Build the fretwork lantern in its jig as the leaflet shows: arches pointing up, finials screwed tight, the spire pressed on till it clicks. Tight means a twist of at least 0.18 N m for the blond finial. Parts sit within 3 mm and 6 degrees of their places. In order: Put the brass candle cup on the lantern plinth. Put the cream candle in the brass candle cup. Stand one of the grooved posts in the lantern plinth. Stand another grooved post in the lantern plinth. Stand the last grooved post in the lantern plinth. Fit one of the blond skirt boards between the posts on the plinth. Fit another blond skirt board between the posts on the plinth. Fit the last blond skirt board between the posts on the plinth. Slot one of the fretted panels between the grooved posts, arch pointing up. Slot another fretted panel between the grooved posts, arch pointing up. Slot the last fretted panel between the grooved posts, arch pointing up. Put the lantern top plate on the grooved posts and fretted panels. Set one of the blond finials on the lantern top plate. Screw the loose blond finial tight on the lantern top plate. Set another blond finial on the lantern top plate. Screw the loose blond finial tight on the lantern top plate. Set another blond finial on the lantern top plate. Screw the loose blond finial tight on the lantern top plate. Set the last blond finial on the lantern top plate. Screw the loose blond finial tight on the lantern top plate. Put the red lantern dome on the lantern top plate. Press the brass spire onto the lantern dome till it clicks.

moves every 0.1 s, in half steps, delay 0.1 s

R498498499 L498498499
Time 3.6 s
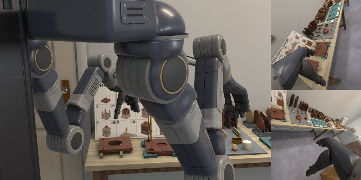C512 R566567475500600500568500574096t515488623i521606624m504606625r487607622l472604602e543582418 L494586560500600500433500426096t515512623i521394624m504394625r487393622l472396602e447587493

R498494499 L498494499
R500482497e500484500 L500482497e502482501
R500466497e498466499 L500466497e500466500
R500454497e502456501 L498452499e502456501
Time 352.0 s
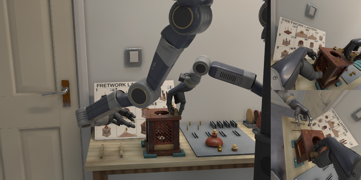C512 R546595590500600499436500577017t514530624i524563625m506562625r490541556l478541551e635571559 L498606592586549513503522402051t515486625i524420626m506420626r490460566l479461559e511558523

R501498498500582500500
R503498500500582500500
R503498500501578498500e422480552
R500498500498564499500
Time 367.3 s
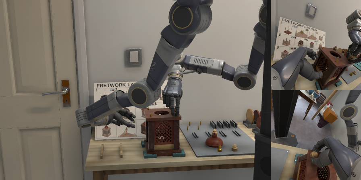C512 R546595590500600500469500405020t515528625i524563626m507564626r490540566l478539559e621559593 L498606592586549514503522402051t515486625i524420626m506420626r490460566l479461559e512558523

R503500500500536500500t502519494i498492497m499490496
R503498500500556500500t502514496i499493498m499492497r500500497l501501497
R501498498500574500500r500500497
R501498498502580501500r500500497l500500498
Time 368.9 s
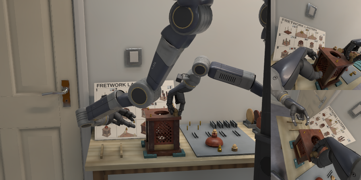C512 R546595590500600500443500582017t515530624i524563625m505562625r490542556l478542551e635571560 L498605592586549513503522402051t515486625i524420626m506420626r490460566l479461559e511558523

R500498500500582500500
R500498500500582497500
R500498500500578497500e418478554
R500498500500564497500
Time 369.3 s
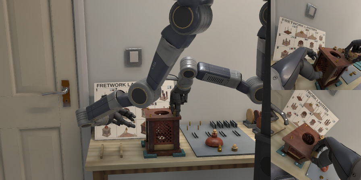C512 R546595590499600500500500600017t514530624i524562625m505562625r490542556l478542551e621568572 L498605592586549513503522402051t515486625i524420626m506420626r490460566l479461559e512558523

R502498501498544499500
R502498501498522499500
hold
hold
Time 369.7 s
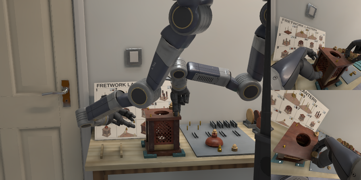C512 R546595590499600500520500598017t514530624i524562625m505562625r490542556l478542551e615566574 L498605592586549514503522402051t515486625i524420626m506420626r490460566l479461559e512558523

R503498500t503514496i498493498m501494498
R503498500500496500500t501504499i499498499m500498499
R503500500500470500500t500499500i500501500m500501500
R501500498500438497500t500498500i500502500m499502500
R503500500498414499500t500497500i500503500m500504500
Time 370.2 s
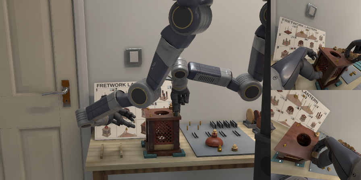C512 R546595590500600500505500600020t514528624i524564625m505563625r490542556l478542551e621568572 L498606592586549513503522402051t515486625i524420626m506420626r490460566l479461559e512558523

R504500498500402500500t500496500i500505500m500505500r500500501
R504500498502402501500t500494500i500506500m501506500r500498503l500499501
R503500497500404500500t501496500i500505500r500498506l501498505
R503498500502408501500t501498500r500499504l500499504
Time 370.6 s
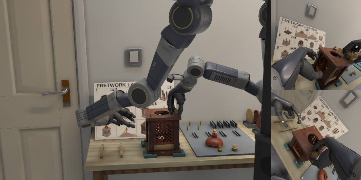C512 R546595590501600499438501579032t514523624i524569625m505570625r490541558l478541552e637571558 L498605592586549514503522402051t515486625i524420626m506420626r490460566l479461559e512558523

R503498500500408503500l501498504
R503500500499406502500r500500502l500499504
R503500500499400502500l501499504
R503500500500394500500r500500502l501500502
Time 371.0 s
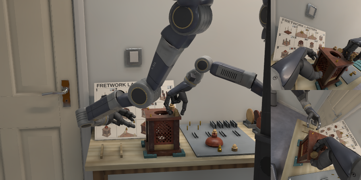C512 R546595590500600500402500520034t515522624i524571625m506571625r490540562l478539558e637571558 L498605592586549514503522402051t515486625i524420626m506420626r490460566l479461559e511558523

R503500500500390500500r500500502l501500501e475486604
R501500498497388500500r500500502
R506500500498388499500r500500502l500500501
R504498498498392499500r500500502
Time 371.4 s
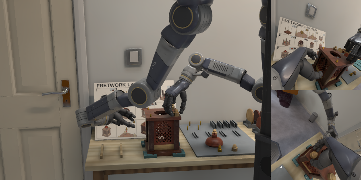C512 R546595590500600501419500442034t515522624i524571625m506571625r490540565l479539559e630566581 L498606593586549514503522402051t515486625i524420626m506420626r490460566l479461559e512558523

R504498498498404499500
R503498497498424499500
R503498497498458499500
hold
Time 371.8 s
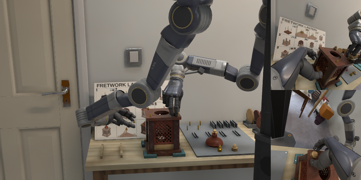C512 R546595590500600500469500405034t515522624i524571625m506571625r490540566l479539560e621559594 L498606593586549513503522402051t515486625i524420626m506420626r490460566l479461559e512558523

hold
R503498500500500500500
R503498500t500505500i500495500m500495500
hold
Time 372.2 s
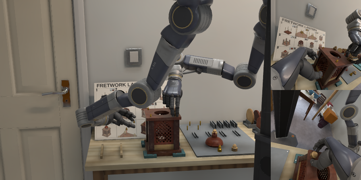C512 R546595590500600500471500404034t515522624i524571625m506571625r490540566l479539560e621558594 L498605592586549513503522402051t515486625i524420626m506420626r490460566l479461559e512558523

Ri500495500m500495500
Rt500504500i500495500m500495500
Rt500504500i500495500m500495500
R503500500500502500500t500499500i499495500m500495500
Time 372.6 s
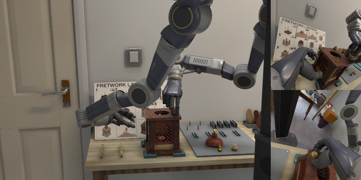C512 R546595590500600500471500404022t515527624i524564625m506564625r490540566l479539560e621558594 L498606592586549513503522402051t515486625i524420626m506420626r490460566l479461559e512558523

R503500500500506500500t500501500i499499500m500499500
R503500500502524501500t501511497i499495498m500496498r500500499l500501499
R503500500502542501500t502522494i499491497m500492496r500500497l501500497
R504500498500556500500t503526491i498488496m500488495l501500497
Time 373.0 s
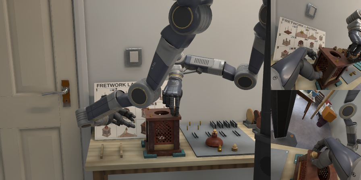C512 R546595590500600500459500409019t514528624i524563625m506562625r490540566l479539559e624561591 L498606592586549513503522402051t515486625i524420626m506420626r490460566l479461559e512558523

R504500498500562500500m500489495r500500497l501500497
R503500497500566500500t505525491i498487495m499487494r500500497l501500497
R503500497500566500500
R503498497500566500500i498487496r500500497l500500498
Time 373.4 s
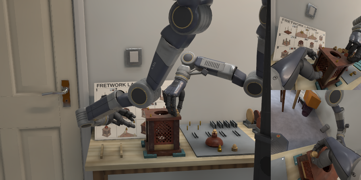C512 R546595590500600500422500437017t513530624i524562625m506562625r490540561l479539555e631567578 L498606592586549513503522402051t515486625i524420626m506420626r490460566l479461559e512558523

R503498497500566500500
R503498497500566500500m500488495r500501497l500500498
R503498497500566500500
R503498497502566501500
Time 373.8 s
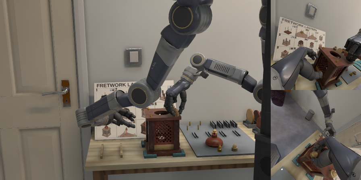C512 R546595590500600499402500482017t514530624i524563625m506562625r490541558l479539553e635571563 L498606593586549513503522402051t515486625i524420626m506420626r490460566l479461559e512558523

R501498496502566501500r500501498l500501499
R501498496501566498500
R501498496500566500500
R501500496500566500500i497486495r499501499l500501499
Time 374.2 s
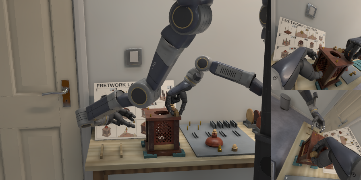C512 R546595590500600500405500531017t514530624i524563625m506562625r490542557l479540552e638571554 L498605592586549513503522402051t515486625i524420626m506420626r490460566l479461559e512558523

R501500496500566500500
R501498496501566498500
R501498496501566498500
R501500496500566500500
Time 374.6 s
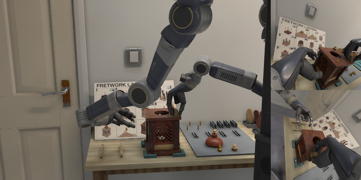C512 R546595590500600500432500573017t514530624i524563625m506562625r490542556l478541551e637571558 L498606592586549513503522402051t515486625i524420626m506420626r490460566l479461559e511558523

R500500497500566500500
R500500497501566498500e445488569
R500498497501564498500
R501498498498558499500
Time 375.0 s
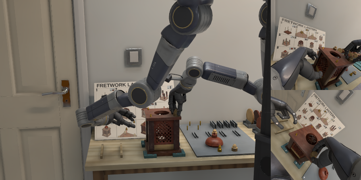C512 R546595590499600500475499597017t514530624i524563625m506561625r490542556l478541551e627569570 L498605592586549513503522402051t515486625i524420626m506420626r490460566l479461559e511558523

R501498498498548499500
R500498497501528498500
hold
R501498498
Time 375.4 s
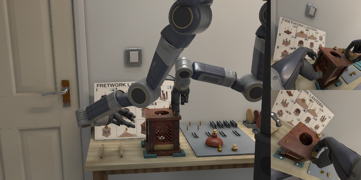C512 R546595590500600501503499600017t514530624i524563625m506561625r490542556l478541551e620567573 L498606592586549513503522402051t515486625i524420626m506420626r490460566l479461559e511558523

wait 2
Rt505523492i498487495m500489495r500501500l500501500
Rt503511497i499494498m500495498
R503498500500496500500t500499500i500501500m499500500r500499500l500499500
R503498500500478500500t500498500i500502500m500502500r500499500l500499500
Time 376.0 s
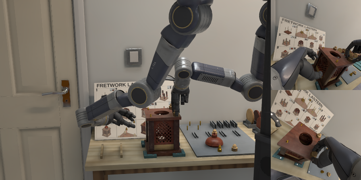C512 R546595590500600501503499600018t514529624i524563625m506562625r490543556l478542551e620567573 L498606592586549513503522402051t515486625i524420626m506420626r490460566l479461559e511558523

R503500500500454500500t500498500i500503500m500503500
R504502498497428500500t500497500i500503500m500504500
R504500498497410500500t500494500i500506500m500508500r500499502l501500501
R503498497500406500500t500495500m501507500r500499503l501499503
